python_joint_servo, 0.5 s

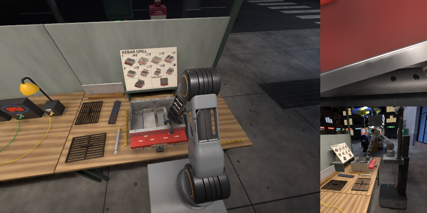R joints 0 38 123 62 13 -58, 464 35 79, 21 20 -96, 1 98 20, 31. Torso joints 579. Base. Head -8 50. Camera 16 156 802, 64 -9 -77, -14 -99 0
arm.servo_j([0.007, 0.667, 2.148, 1.076, 0.226, -1.019])
arm.gripper.move(0.031)
torso.move(0.579)
base.move(0.000, 0.000, 0.000)
head.move(-0.142, 0.873)

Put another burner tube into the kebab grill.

arm.servo_j([-0.007, 0.514, 2.131, 0.500, 0.352, -0.411])
